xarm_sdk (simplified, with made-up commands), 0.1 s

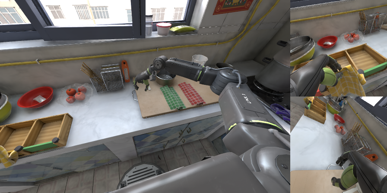R 565 -119 154, 0 0 -100, 51 86 0, 44, tips 15 17 124, 24 76 125, 6 76 125, -10 40 66, -21 39 60. L 390 639 122, 1 -46 -89, -100 0 -1, 0, tips 17 -45 121, 23 -59 125, 4 -56 124, -10 -43 56, -22 -42 51. Base. Head -15 48. Camera 99 -18 605, 65 -17 -74, -26 -97 0
right.set_servo_cartesian([565.0, -118.6, 153.6, 179.9, -0.2, 149.1])
right.set_gripper_position(386)
right.move_thumb(15.3, 17.5, 124.0)
right.move_index(23.6, 76.1, 125.0)
right.move_middle(6.3, 76.0, 124.8)
right.move_ring(-9.9, 40.3, 66.2)
right.move_little(-21.4, 39.2, 59.9)
left.set_servo_cartesian([389.6, 639.3, 121.9, -179.4, -27.6, -90.3])
left.set_gripper_position(0)
left.move_thumb(17.5, -44.8, 121.5)
left.move_index(22.6, -59.3, 125.3)
left.move_middle(3.7, -56.1, 124.4)
left.move_ring(-10.0, -42.9, 56.1)
left.move_little(-22.1, -42.1, 50.9)
base.move(0.0, 0.0, 0.0)
head.move(-15.0, 48.0)

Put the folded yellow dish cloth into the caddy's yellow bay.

right.set_servo_cartesian([565.0, -118.9, 153.7, 179.8, -0.2, 149.1])
right.set_gripper_position(388)
right.move_thumb(15.4, 17.2, 124.1)
right.move_index(23.6, 76.3, 125.1)
right.move_middle(6.3, 76.2, 124.9)
right.move_little(-21.2, 39.2, 60.0)
left.set_servo_cartesian([404.3, 637.5, 115.8, -179.5, -25.6, -90.3])
left.move_thumb(19.4, -69.4, 108.4)
left.move_index(20.4, -42.0, 118.2)
left.move_middle(5.3, -42.7, 117.2)
left.move_ring(-10.1, -43.0, 56.0)
left.move_little(-21.8, -42.2, 50.9)
base.move(0.0, -0.1, 0.0)
head.move(-15.1, 47.9)
